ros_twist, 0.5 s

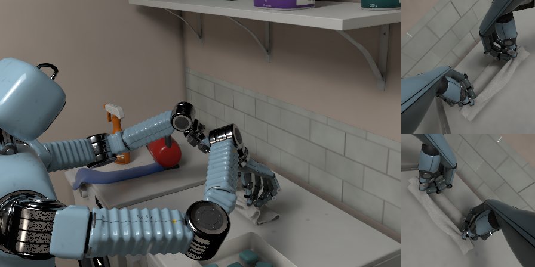R 672 -4 63, -25 -6 -97, 94 21 -25, 0, tips 16 79 126, 25 93 127, 6 94 128, -11 90 123, -28 93 106. L 671 151 63, -24 6 -97, -95 21 25, 0, tips 16 -80 126, 25 -93 127, 7 -95 127, -11 -90 122, -28 -93 106. Camera 22 -982 695, 43 84 -34, 88 -47 -6

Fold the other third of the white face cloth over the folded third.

right_twist: {linear: {x: 0.035, y: 0.000, z: -0.023}, angular: {x: -0.03, y: 0.09, z: 0.00}}
right_gripper: {position: 0.000}
right_thumb: {thumb_x: 0.000, thumb_y: 0.000, thumb_z: 0.000}
right_index: {index_x: 0.000, index_y: 0.000, index_z: 0.000}
right_middle: {middle_x: 0.000, middle_y: 0.000, middle_z: 0.000}
right_ring: {ring_x: 0.000, ring_y: 0.000, ring_z: 0.000}
right_little: {little_x: 0.000, little_y: 0.000, little_z: 0.000}
left_twist: {linear: {x: 0.034, y: 0.002, z: -0.022}, angular: {x: 0.03, y: 0.10, z: 0.00}}
left_gripper: {position: 0.000}
left_thumb: {thumb_x: 0.000, thumb_y: 0.000, thumb_z: 0.000}
left_index: {index_x: 0.000, index_y: 0.000, index_z: 0.000}
left_middle: {middle_x: 0.000, middle_y: 0.000, middle_z: 0.000}
left_ring: {ring_x: 0.000, ring_y: 0.000, ring_z: 0.000}
left_little: {little_x: 0.000, little_y: 0.000, little_z: 0.000}
